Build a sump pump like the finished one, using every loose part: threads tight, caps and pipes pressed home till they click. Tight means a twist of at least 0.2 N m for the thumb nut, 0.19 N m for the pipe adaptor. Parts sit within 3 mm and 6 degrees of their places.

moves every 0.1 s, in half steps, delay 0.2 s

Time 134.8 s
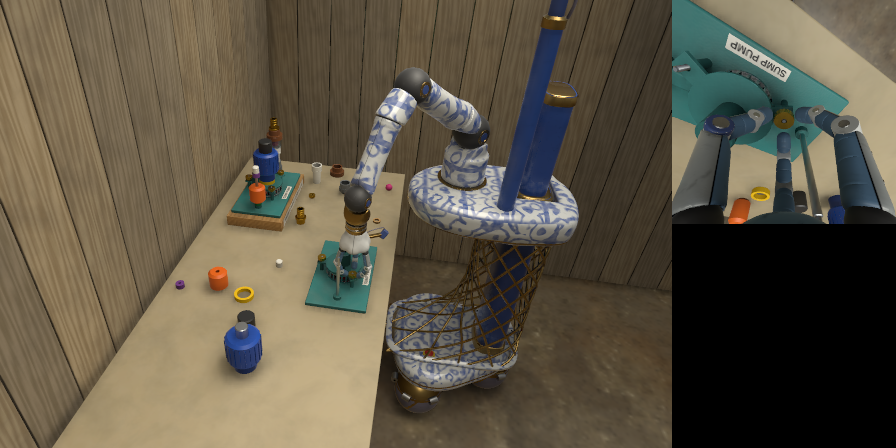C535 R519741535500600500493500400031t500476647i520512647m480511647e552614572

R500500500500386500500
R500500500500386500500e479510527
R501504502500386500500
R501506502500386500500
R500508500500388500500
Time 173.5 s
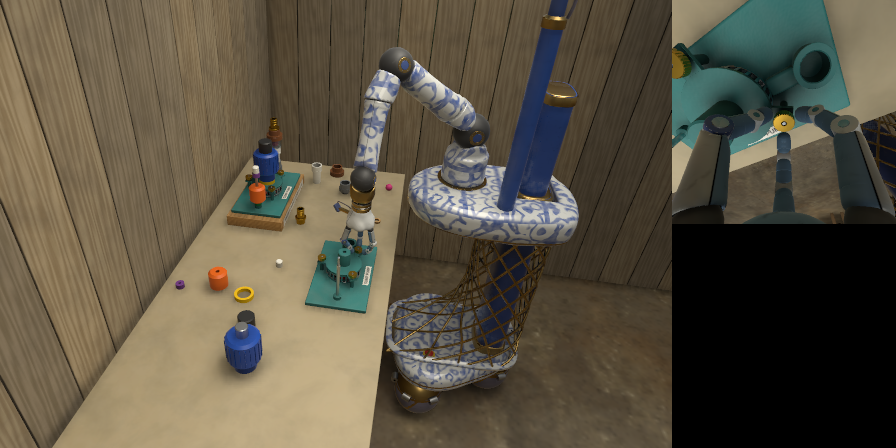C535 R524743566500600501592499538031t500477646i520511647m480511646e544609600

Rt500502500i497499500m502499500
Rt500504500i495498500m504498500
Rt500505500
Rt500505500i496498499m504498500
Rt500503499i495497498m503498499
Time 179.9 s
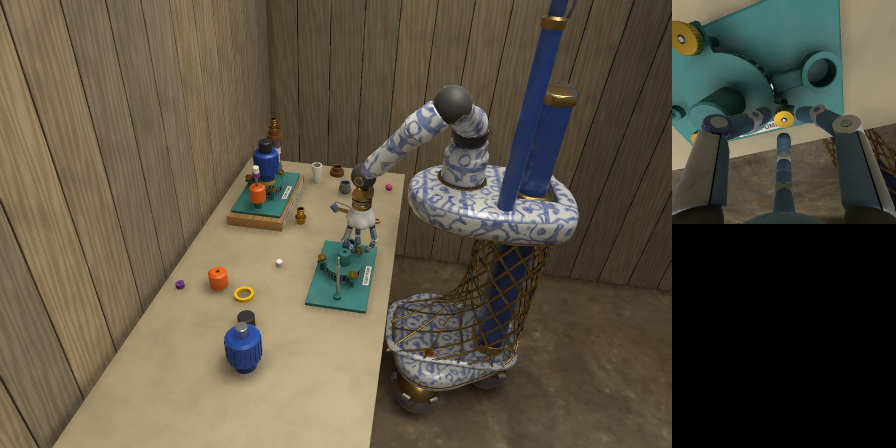C535 R524741565500600501578500563033t500476646i521512646m479512647e575617549

R501498502499398498500
R500498500500396500500e485482528
R500500500500396500500
R500500500499396498500
R501498502499398498500
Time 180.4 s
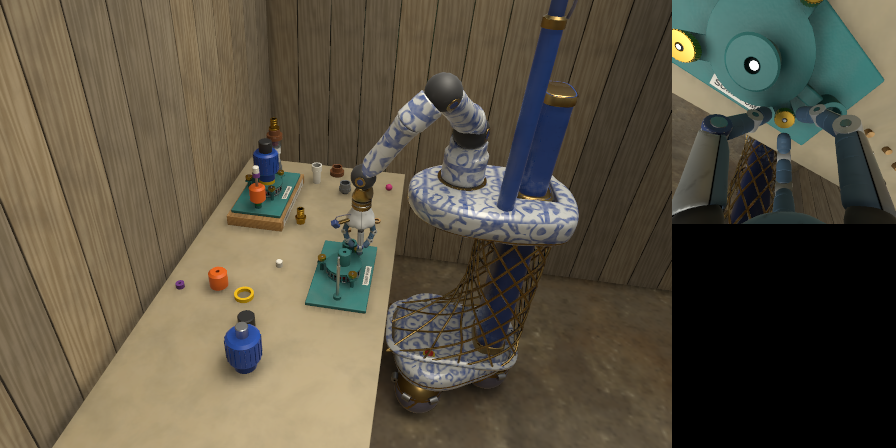C535 R523741565499600501490499599033t500476646i521512646m479512647e570612557

R500498500498398501500e481486530
R500500500498398501500
R500500500499398498500
R500500500501398497500
R498498501500396500500
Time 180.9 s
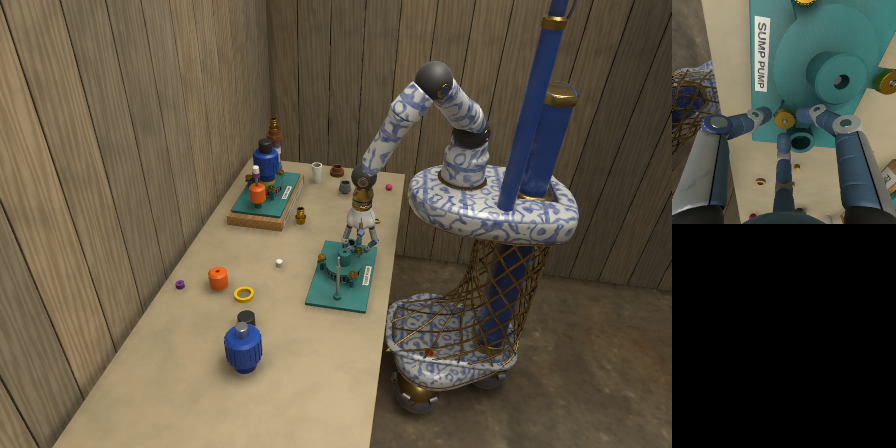C535 R524741565499600500411499546033t500476646i521512646m479512647e564607565

R500504500500396500500
R501510502500406500500i501500501
R500510500499442498500
R500508500499480498500
hold
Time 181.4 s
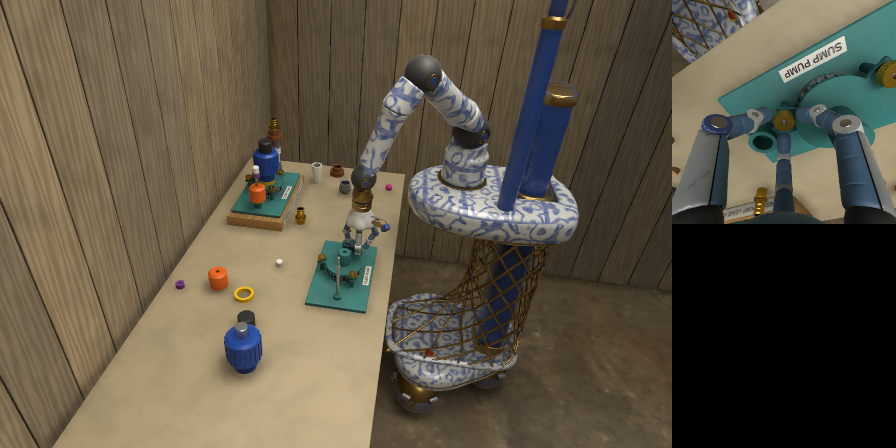C535 R524742565500600499410500457033t500476646i521512646m479512647e558606574

hold
hold
Rt500504501i495497500m505497500
hold
Rt500504500i495497499m505497499
Rt500503499i498499499m502499499
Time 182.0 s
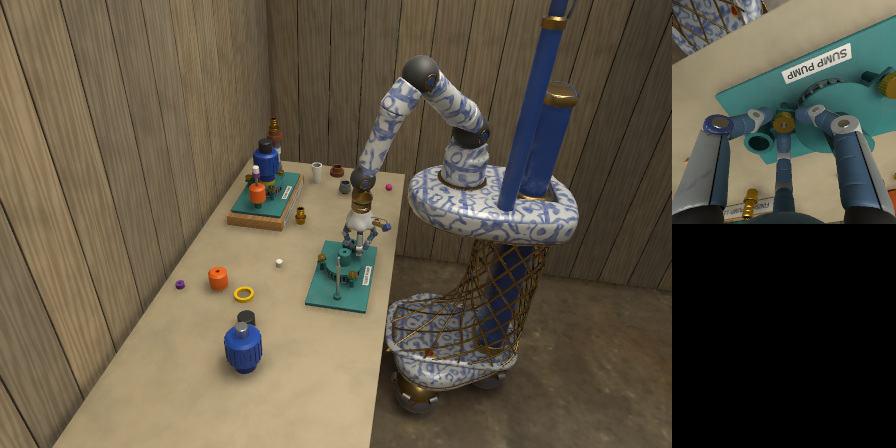C535 R524743565500600499411500454029t500478647i519511647m481511647e557607575

Rt500506498i493496497m508496497
Rt500512495i485491492m516491492
Rt500514494i482490490m519489489
Rt500512494
R500500500500512500500t500511495i485492492m516491491
R500500500500532500500t500510495i486492492m515491491
R500500500500544500500t500509495i486493492m514491492
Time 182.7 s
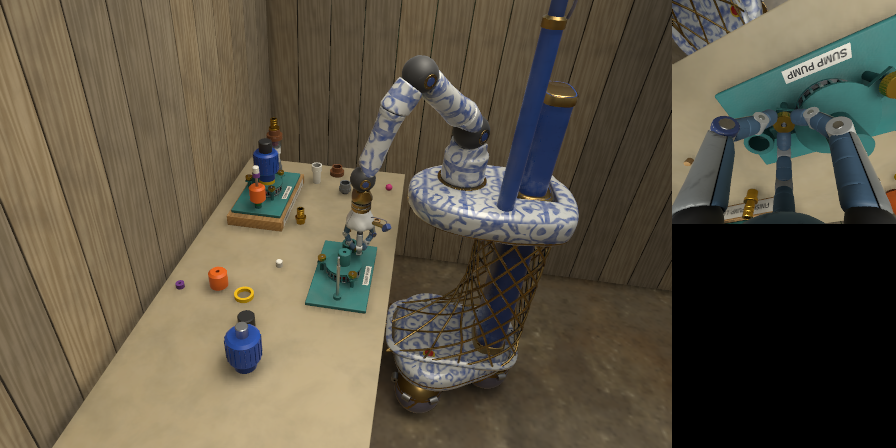C535 R524743565500600499411500455019t500483646i515508646m485509646e557607575

R500500500501548502500
R500500500501548502500i486494493
R500498500500548500500t500511495i484494492m514490491
R500498500500548500500i483493491m516489491
R500500500500548500500t500512495e512506478
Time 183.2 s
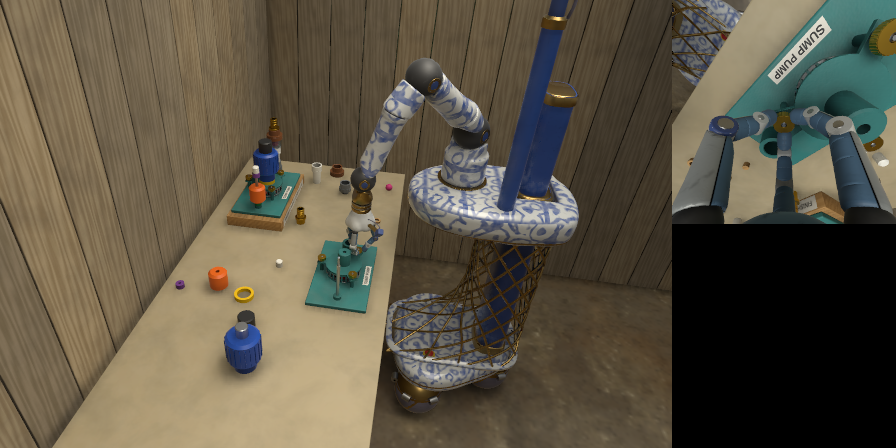C535 R524743565500600500400500495019t500482645i516508646m485509646e559607571

R500498500500548500500
R500498500500548500500m513490492
R500498500500548500500i486495493m512490492
R502498499500548500500t500509496i486496494m511490493
R502500499500548500500t500510495i485496493
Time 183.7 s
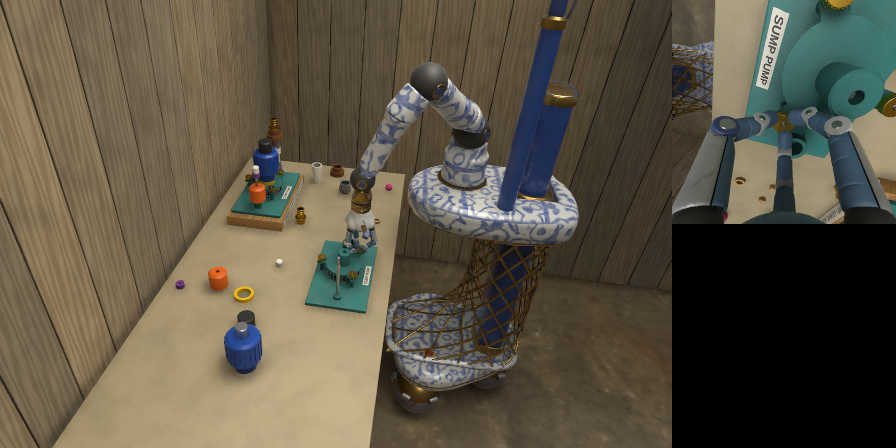C535 R523743565500600500408500540015t500484645i514506645m487509645e562609567

R500500500500550500500t500511495i483495492m513487492
R500498500501550502500t500512494i481495491m514485490
R500498500501548502500i481497490m514483489
R500500500500536500500i481498491m513482490
R500500500500518500500t500512494i481499491m512481490
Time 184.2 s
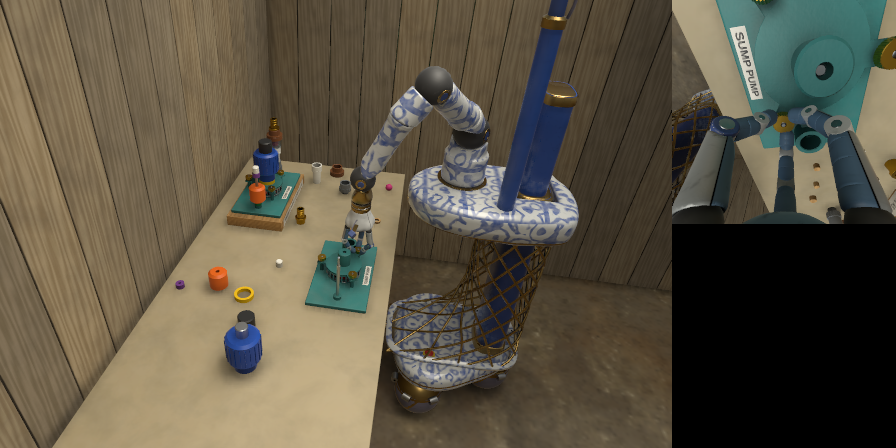C535 R523743565499600500436499577018t500483646i516505646m487512646e564610563

hold
hold
Rt500509496i487496494m512489493
Rt500503499i495500498m503495498
Rt500499500i500501500m499500500
Rt500499500i501501500m499500500
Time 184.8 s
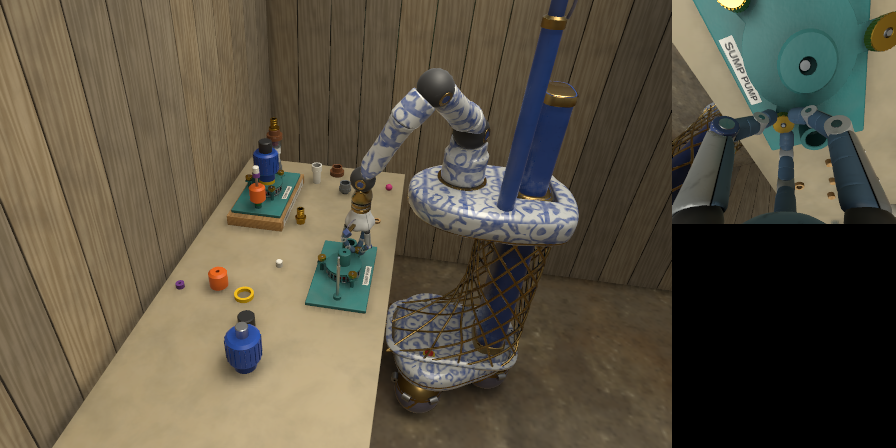C535 R523743565499600500446499584019t500483646i516505646m486512647e565611561

Rt500498500i501501500m498500500
Rt500498500i501502500m498500500
Rt500496500i503503500m496501500
Rt500497500
Ri503502500m497501500
Rt500499500i501503500m498499500
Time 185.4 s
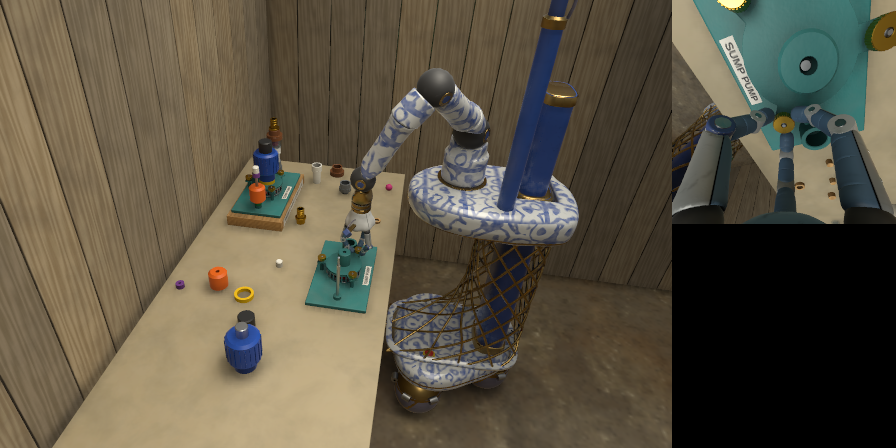C535 R523743565499600500447499585028t500478646i519508646m482514647e565611561

Rt500499500m498498499
Ri500503500m498498499
Rt500499500m499499500
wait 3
R500502500
hold
R500502500
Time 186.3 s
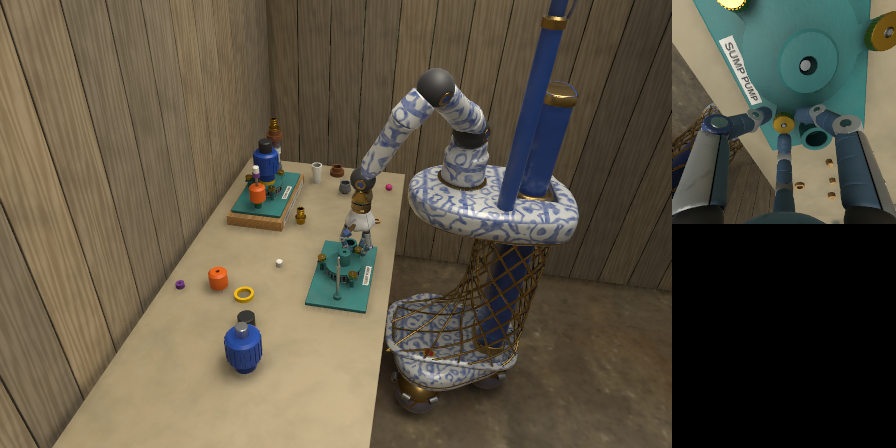C535 R523743565499600500447499585033t500476646i521512646m479513647e565611561

hold
hold
Rt500502500i499499500m502498500
Rt500504500i497498500m504497500
Rt500504500m504497500
Rt500504500i497498500m504497500
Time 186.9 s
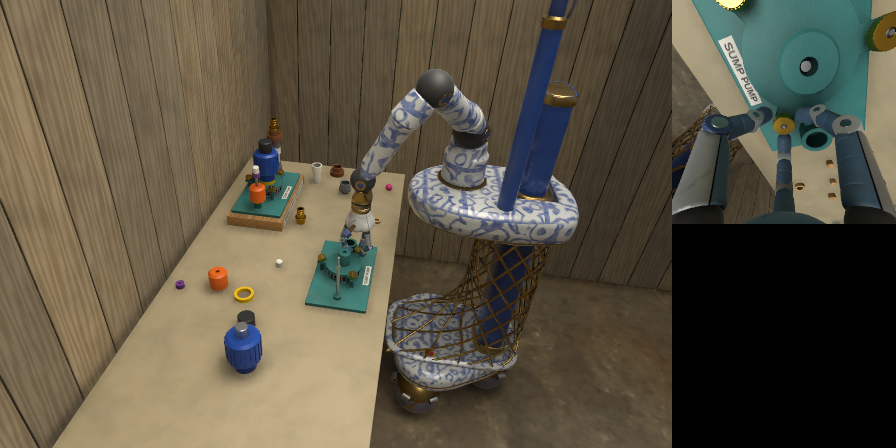C535 R523744565499600500447499585031t500477646i521512646m480512647e565611561

Rt500504501i497498501m505497500
Rt500504501i497498501m500500499
Rt500499500i496498500m500500499
R500500500500508500500t500502499i499500499m502499499
R501502502500514500500t500512495i487493493m516491493
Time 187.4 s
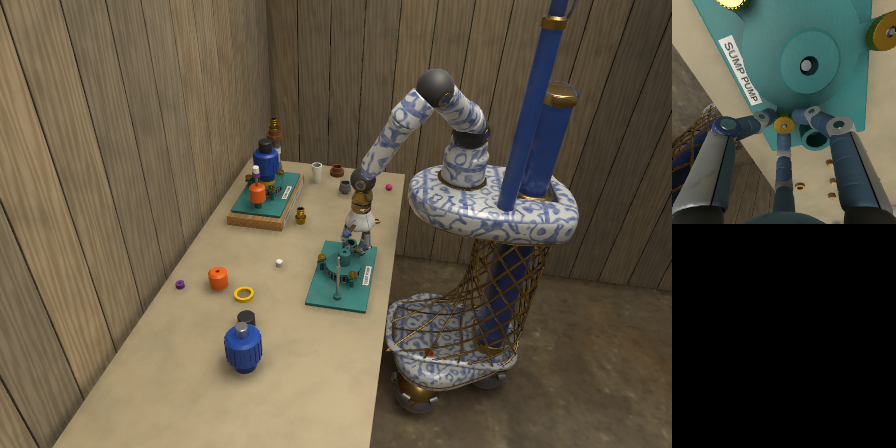C535 R523743565499600500447499585022t500482648i517509647m482510647e565611561

R501502502500518500500t500521490i478487486m525485485
R501500502500518500500t500521489i476486484m525485484
R501500502500516500500
R501500502500514500500i475488484m523484484
R500498500500514500500m522483485
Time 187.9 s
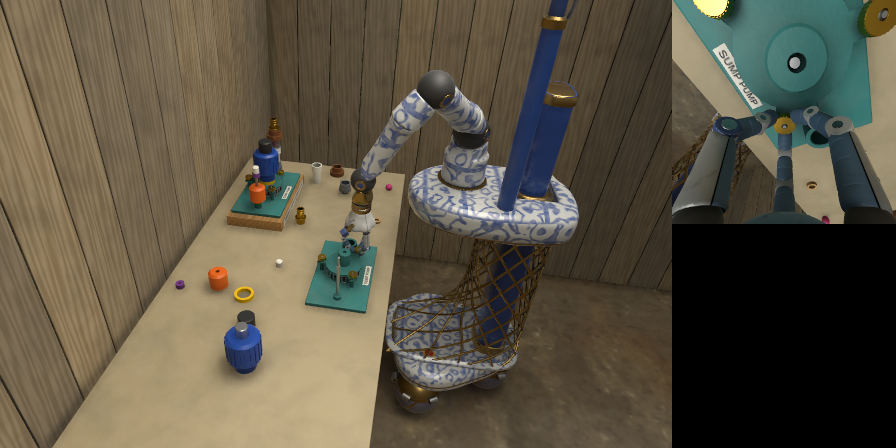C535 R523744565499600500459499591018t500484646i516507646m486510646e565611560

R500498500500514500500
R500500500500512500500t500522487i471488481m524481482
R500500500500510500500t500525485i468487478m527479479
R500500500500510500500t500527484i465486475m529477476
R498500501500510500500m528476476
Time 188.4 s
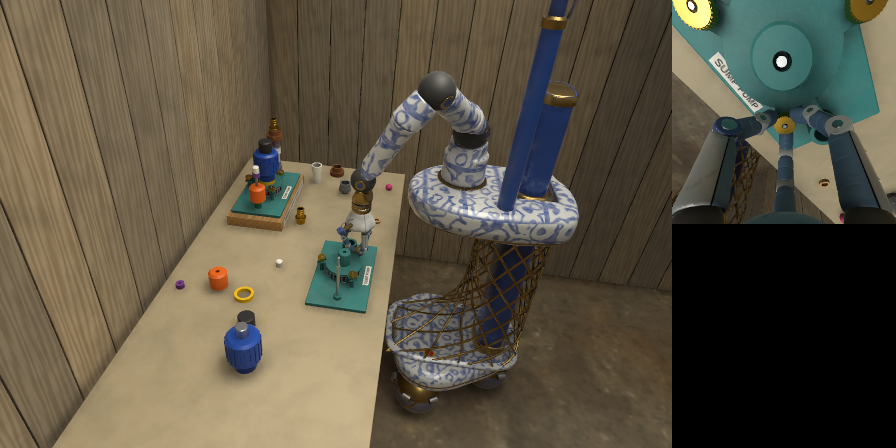C535 R523744565500600500470500595018t500484646i517506646m487511646e566612559

R498500501500510500500
R498498501500510500500i464487475m527475476
R499498503500508500500
R499500503500506500500
R498498501500506500500
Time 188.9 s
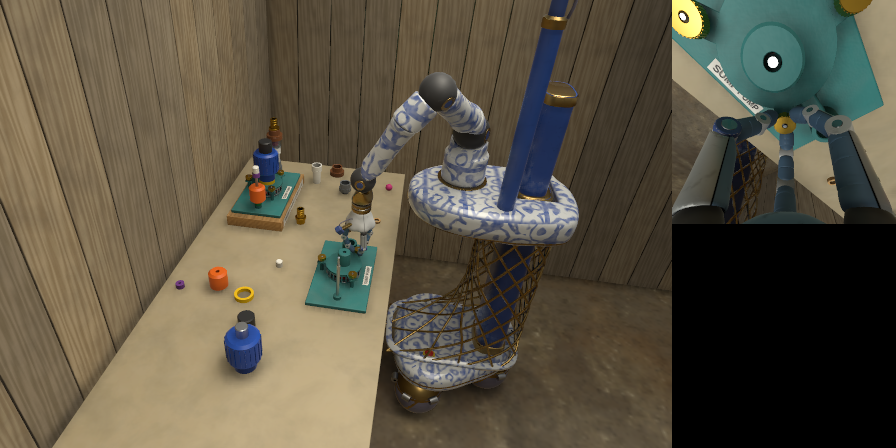C535 R523744565500600500478500598018t500484646i517506646m487511646e566612559

R498498501500506500500i464488474m526474476
R501500502500506500500
R501498502500506500500
Ri463489474m526474476
R501498502500506500500
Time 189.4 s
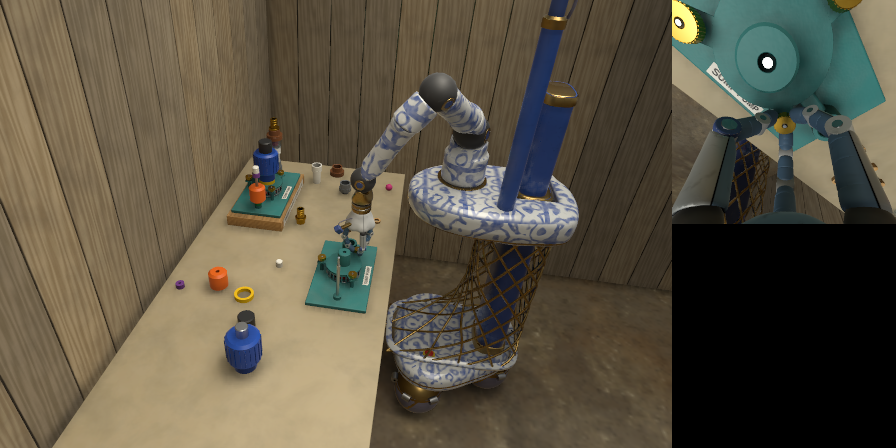C535 R523744565500600500483500598018t500484646i517506646m487510646e567612558

hold
R498498501500506500500
hold
R501498502
hold
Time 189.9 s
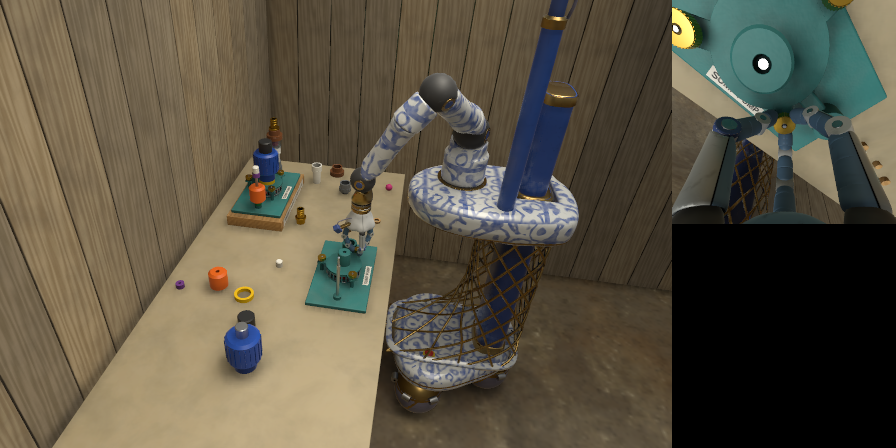C535 R523744565500600500487500599018t500484646i516507646m486510646e567612558

Rt501527484i464489475m526473476
hold
hold
hold
Rt501514493i481492490m516487490
Rt500499500i500499500m501500500
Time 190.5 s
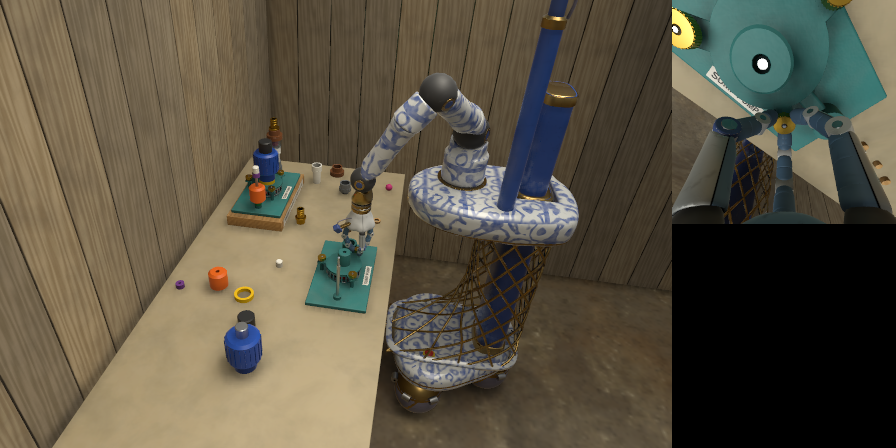C535 R523744565500600500487500599018t500484646i516507646m486509646e567612558

Ri501500500m499500500
Rt500499500i500502500m498500500
R500500500t500499499i500502499m498500499
Rt500498499i501502499m498501499
Rt500495500i504504500m495502500
Rt500495500i504504500
Rt500497500i502503500
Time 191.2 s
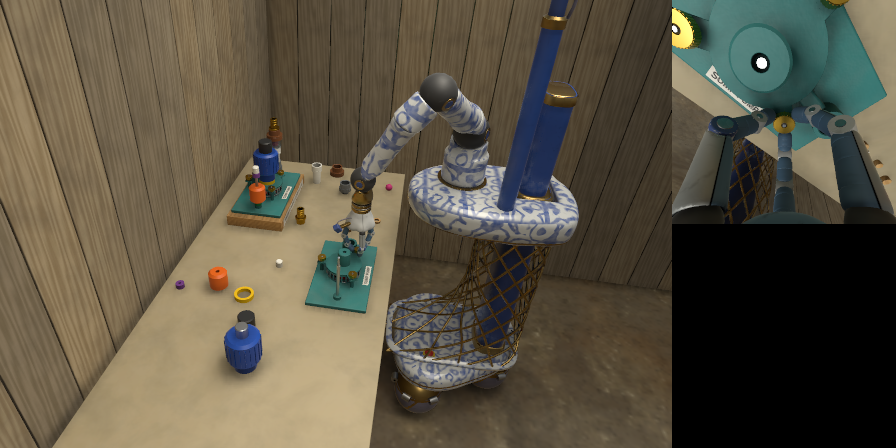C535 R523744565500600500487500599024t500480646i519508646m484511646e567612558

Ri500501500
Rm499500500
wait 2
R500500500500452500500e495498508
R500502500500410500500
R500500500500436500500
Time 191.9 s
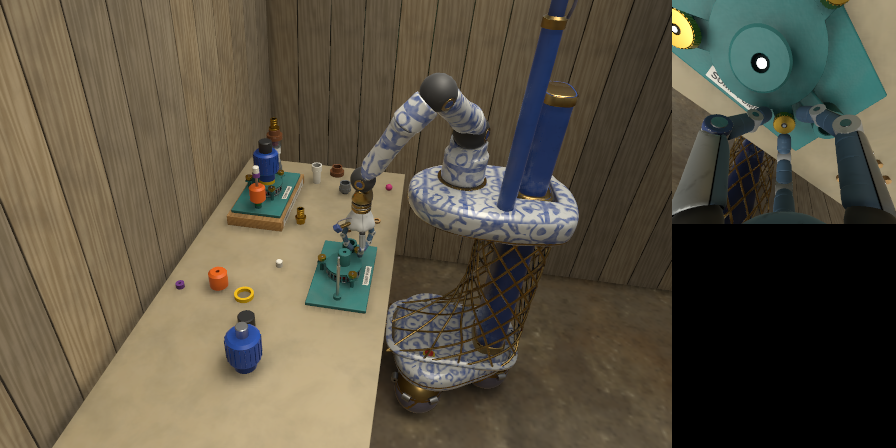C535 R523744565500600500482500598033t500476646i521512646m479512647e567612558

R500500500500478500500
hold
hold
hold
Rt500504500i496498500m504497500
hold
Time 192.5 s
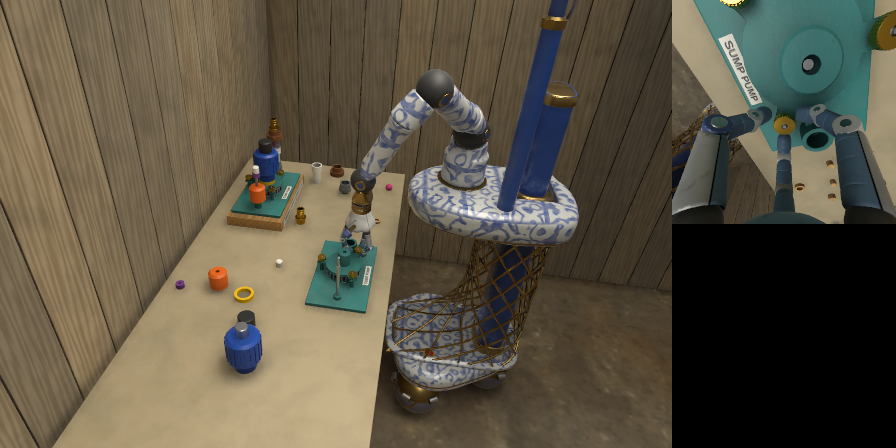C535 R523744565500600500446500584033t500476646i521512646m479512647e565611561

Rt500504500i496498500m504497500
Rt500504500i496498500m504498500
Rt500504500i496498500m504498500
Rt500505500i500501500m501500500
R500500500500504500500t500509496i488493494m512493494
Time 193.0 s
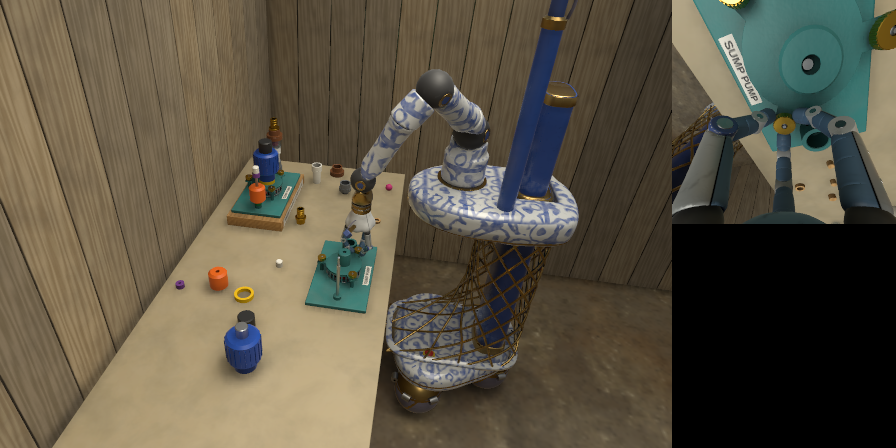C535 R523744565500600500446500584023t500481647i517510647m483509647e565611561

R498500501500512500500t500519490i475486484m525486484
R498500501500518500500t500526484i467481475m533481474
R498498501500518500500
R497498502500518500500i467484475m532482475
R497498502500516500500i466485475
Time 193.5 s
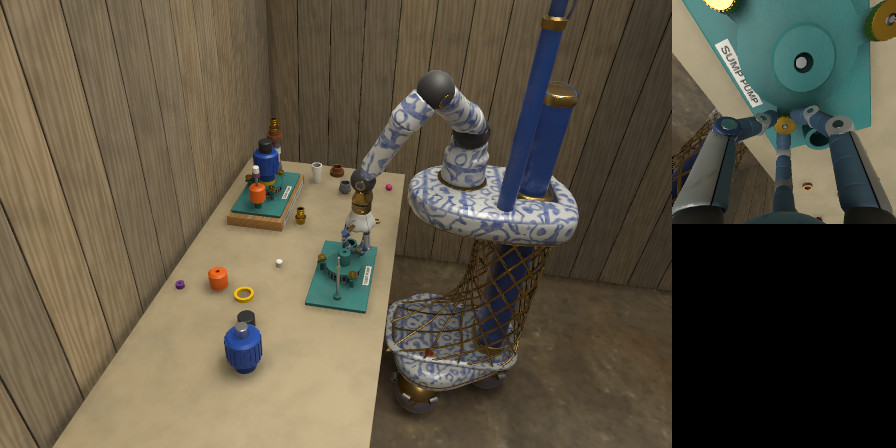C535 R524744565500600500454500589017t500484646i516507646m486508646e565612560

R498498501501514502500
R498498501501514502500
R498498501500514500500i465487476m531480475
R497498502500512500500
R497498502500510500500i464488475m530478475
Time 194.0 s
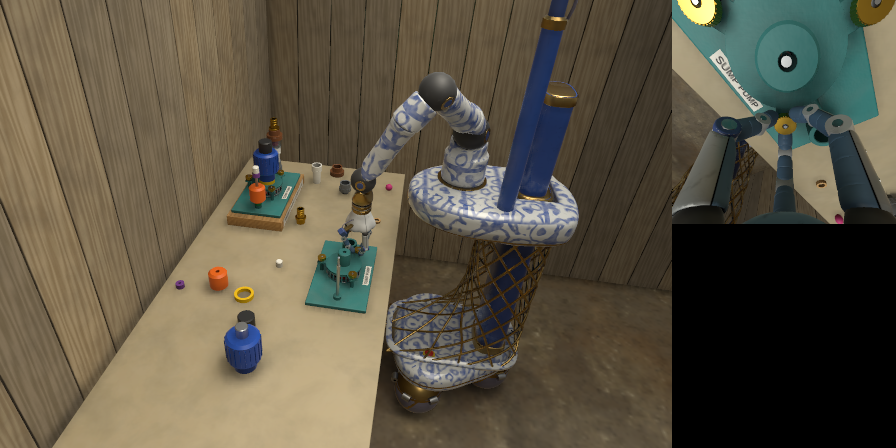C535 R524744565500600500467500595018t500484646i517505646m487510646e566612559

R497498502500508500500
R497498502501510502500i463490475
R499498503501510502500
R499498503500508500500i463491476m529477475
R499498503500508500500
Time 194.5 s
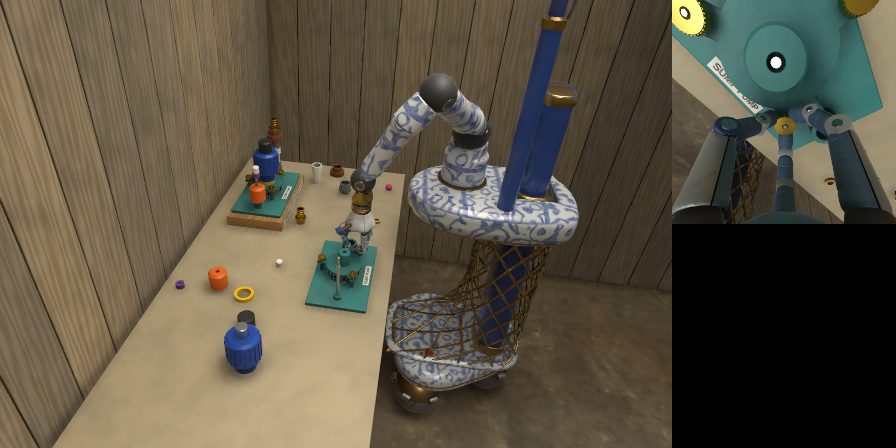C535 R524744565500600501476499597018t500484646i517504646m487510646e567613558

Ri462492475m528475475
R499498503500506500500
R499498503500506500500
R499498503500506500500
R499498503500506500500i462491475m528474475
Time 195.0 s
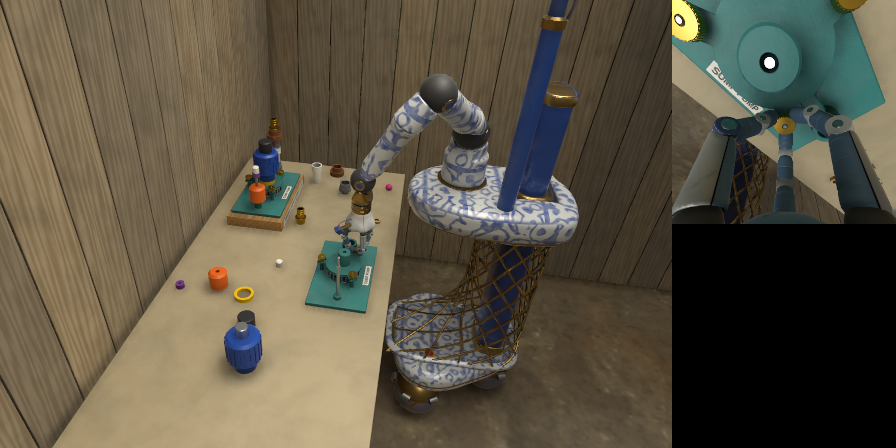C535 R523744565500600500481500598018t500484646i517506646m487510646e567613558

R499498503500506500500
R499498503500506500500
R499498503501506502500
R499498503501506502500t501525484i462492475m527473474
R499498503500504500500
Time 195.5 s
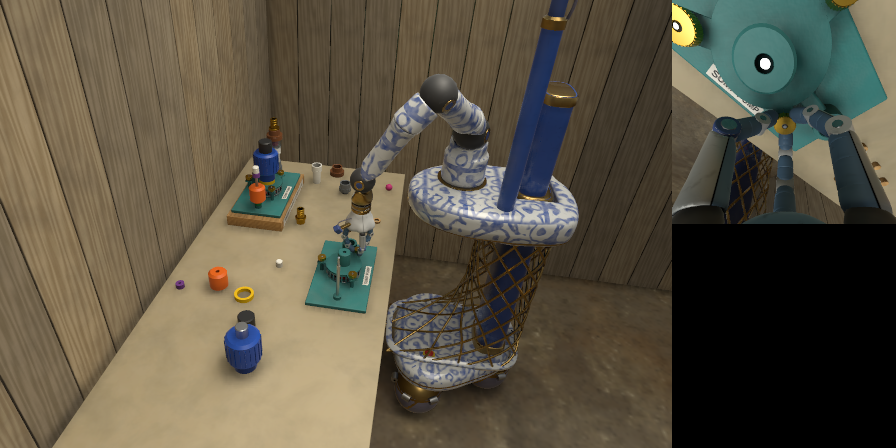C535 R523744565500600500485500599018t500484646i517506646m487510646e567613558

hold
hold
hold
hold
hold
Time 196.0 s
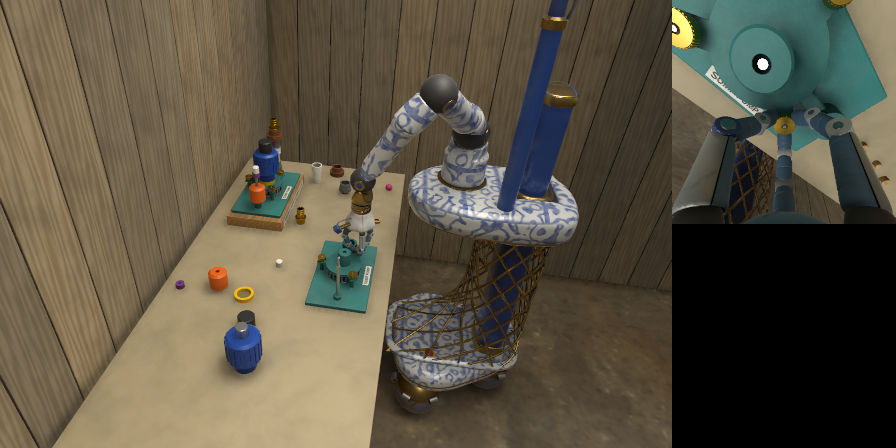C535 R523744565500600500486499599018t500484646i515510646m486509646e567613557

hold
Rt500514493i481492490m516487490
Rt500501500i500499500m501500500
Rt500499500i501500500m499500500
Rt500499500i501501500m499500500
Rt500499499i500502499m498500499
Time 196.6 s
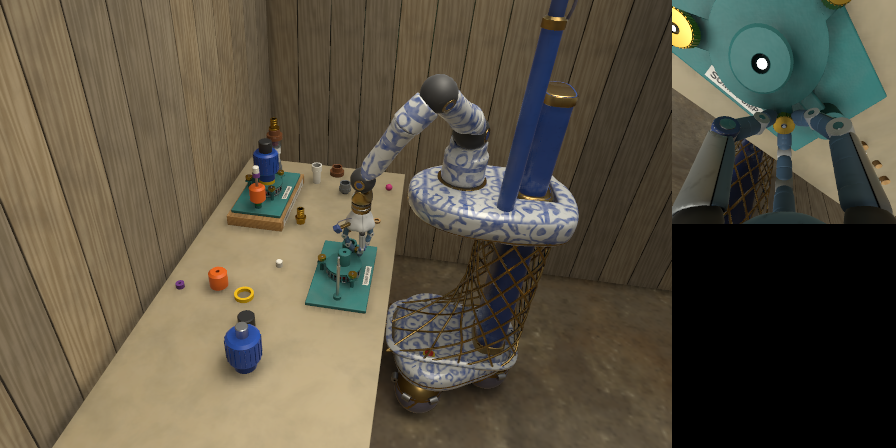C535 R523744565500600501487499599019t500482647i515510646m486509647e567613558

Rt500499499i501502499m498501499
Rt500496500i504503500m495502500
Rt500495500i504501501
Rt500497500
hold
Ri501500500
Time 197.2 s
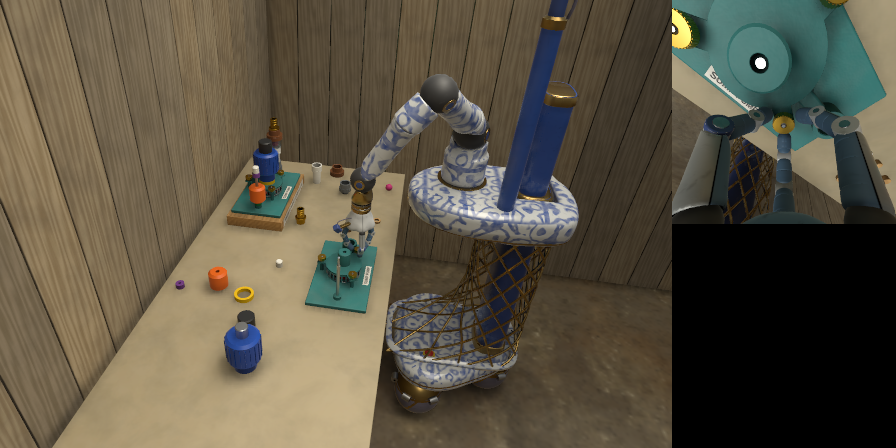C535 R523744566500600501487499599031t500476646i520512647m480512647e567613557

hold
hold
R500500500500452500500
R500500500500410500500
R500498500500436500500
R500498500500478500500
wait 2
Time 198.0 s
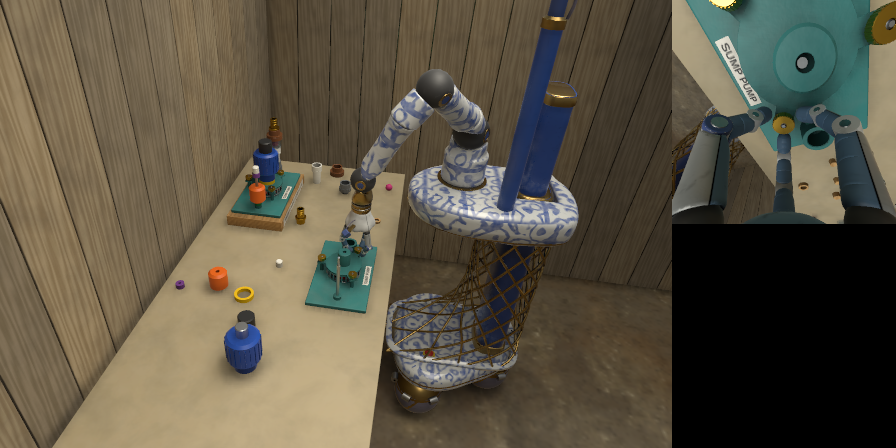C535 R523744565499600501448499585033t500476646i521512647m479512647e565611561

hold
Rt500504500i495497500m504497500
hold
Rt500504500m505497500
Rt500504500i495497500m505498500
Rt500504500i495497500m505498500
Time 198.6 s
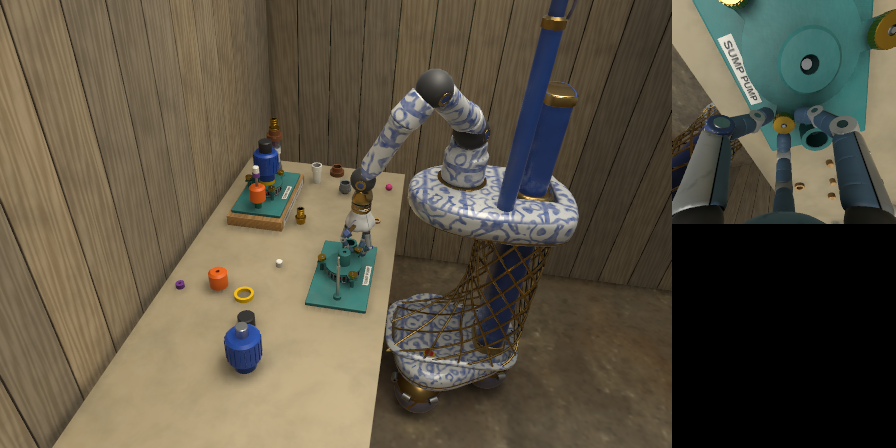C535 R523744565499600500446499584026t500479646i518511647m482510647e565611561

Rt500501500i498499499m502499499
Rt500510495i486492491m514492491
Rt500520489i474485482m526485482
Rt500526484i467481474m532481474
Ri468482475m531481475
R500498500500504500500
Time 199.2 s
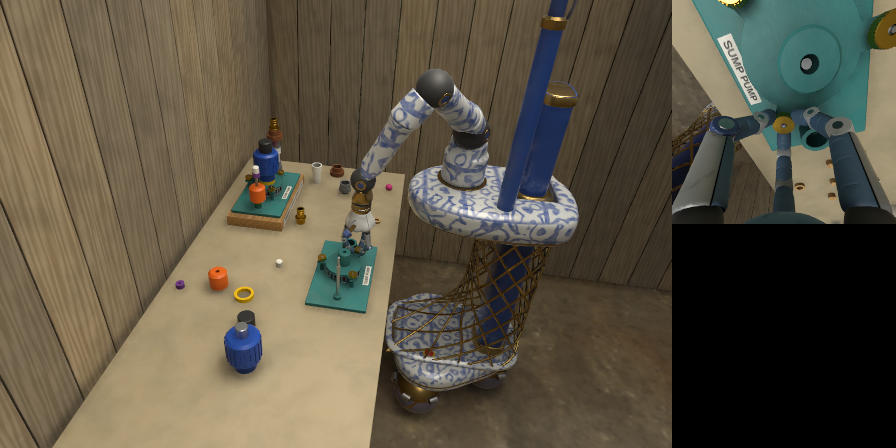C535 R523744565499600501446499584019t500482646i515509646m485509646e565611561

R499498498500512500500
R499498498500516500500t500524486
R499498498500518500500
R499498498500518500500
R499498498500516500500
